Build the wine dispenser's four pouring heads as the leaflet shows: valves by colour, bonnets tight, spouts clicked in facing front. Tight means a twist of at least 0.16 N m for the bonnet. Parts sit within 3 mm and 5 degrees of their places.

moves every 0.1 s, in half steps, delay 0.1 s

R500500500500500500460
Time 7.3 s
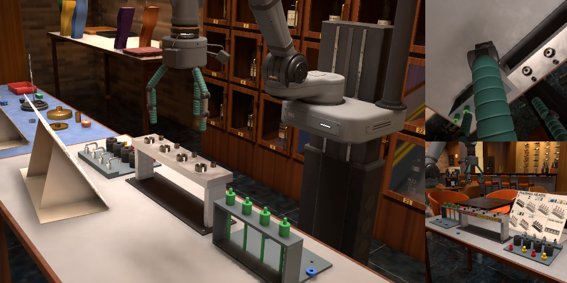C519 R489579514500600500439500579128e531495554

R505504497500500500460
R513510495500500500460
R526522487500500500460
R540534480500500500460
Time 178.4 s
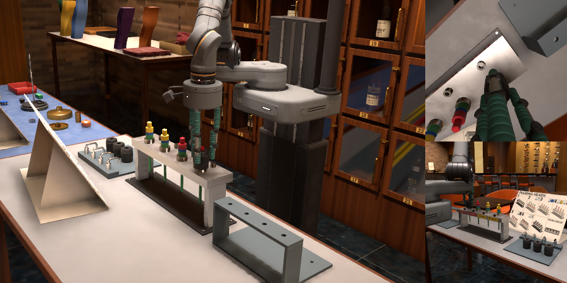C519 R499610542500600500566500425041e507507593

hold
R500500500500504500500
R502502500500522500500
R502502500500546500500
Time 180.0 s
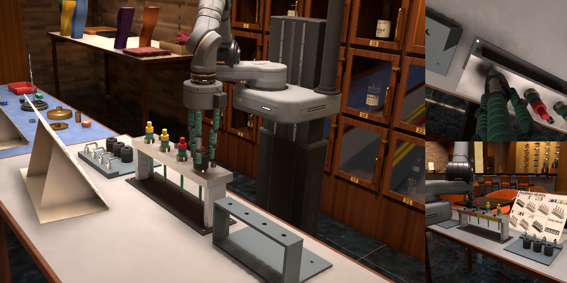C519 R499610542500600500402500480041e507508593

R501502498498602500500
R501502498498602499500e498508507
R501502498500602498500e497510505
R501500498500604500500e500506506
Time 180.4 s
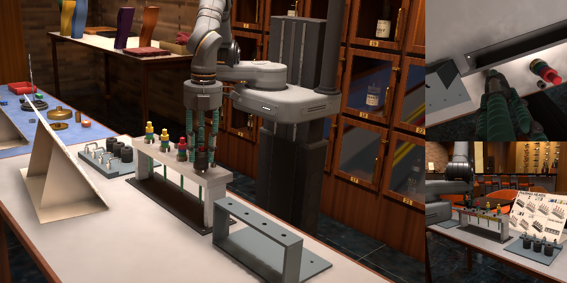C519 R499610542500600500417500555041e507509594

R501500498498604500500
R501500498498604500500
R501500498498604500500
R502500500500602500500
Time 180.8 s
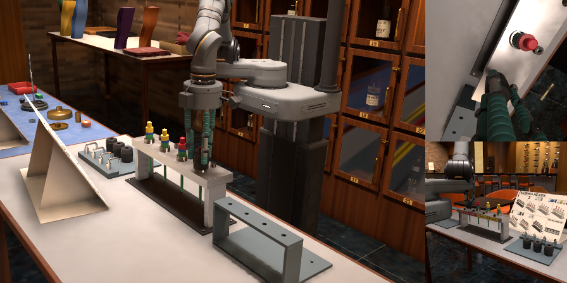C519 R499610542500600500491499600041e507510594

R502500500498602499500
R500500500498602499500
R500500500500602500500
R500500498500604500500
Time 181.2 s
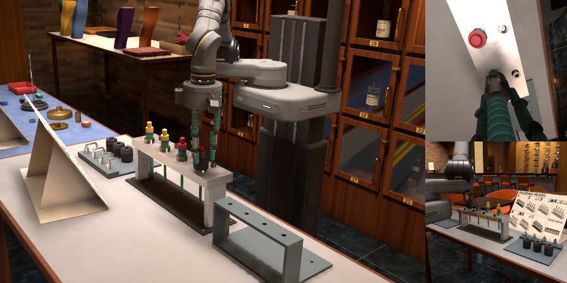C519 R499610542500600500563500577041e507511595

R500500498500604500500
R500500500500600500500
R502500500500582500500
R502500500500558500500e501508504
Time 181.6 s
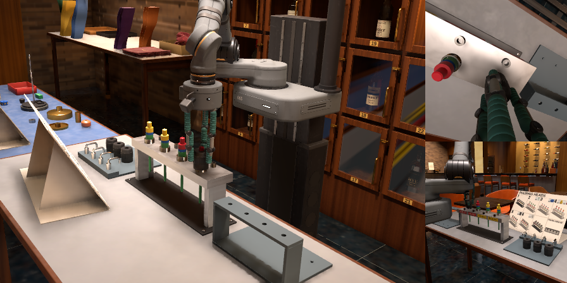C519 R499610542500600500598500521041e507511595

R502500500500532500500
hold
hold
R502500500500498500509
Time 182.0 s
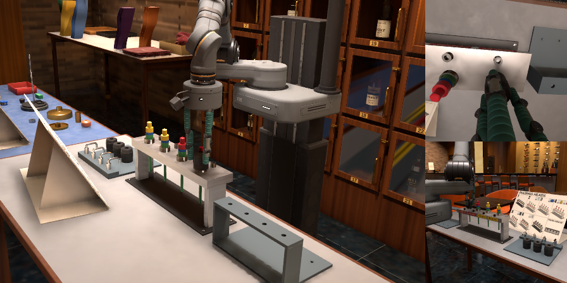C519 R499610542500600500600500492041e507512595

hold
hold
hold
R498500500500496500500
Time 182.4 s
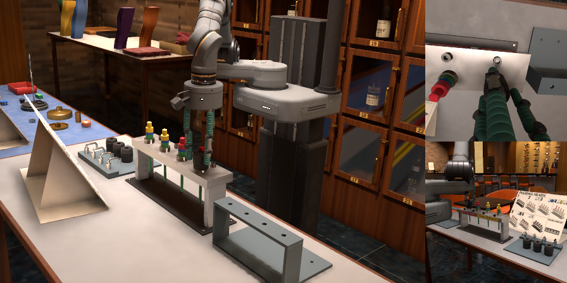C519 R500610542500600500600500493050e507512595

R498500500500478500500
R500500500500456500500
R500500500500428500500
R500500500500408500500
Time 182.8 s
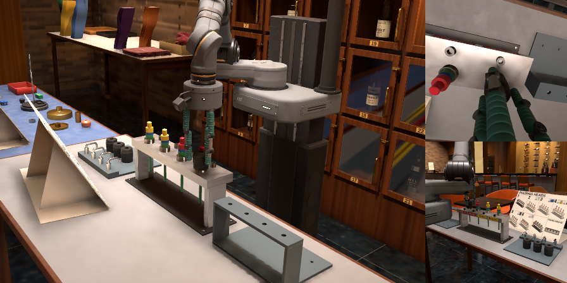C519 R499610542500600500599500517050e507512595

R500500498500400500500
R500500500500396500500
R500500500500396500500
R498500500500398500500
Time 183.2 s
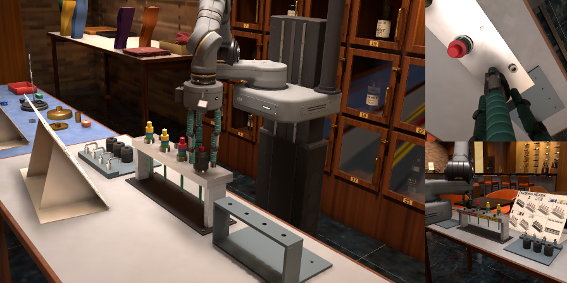C519 R499610542500600500566500575050e507510595

R500500500500398500500e500502498
R500500500500398500500e500502498
R500500500500398500500e500500498
R500500500500398500500
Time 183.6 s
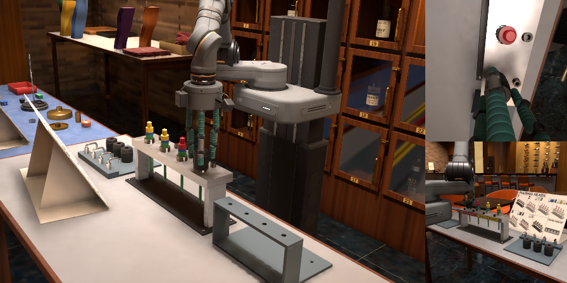C519 R499610542500600500484500599050e507510594

R500500500502398500500
R500500500500398500500
R498500500500398500500
R499500502500398500500
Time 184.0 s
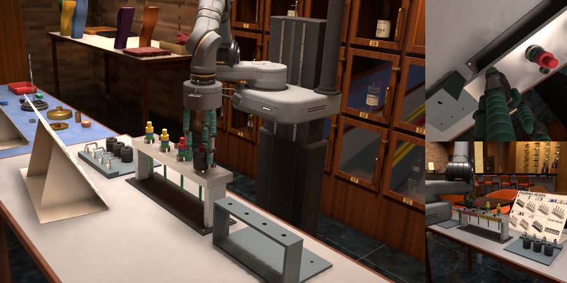C519 R499610542500600500419500559050e507509594

R500500500500396500500
R500500500500396500500
R500500500500398502500
R500500500500398502500
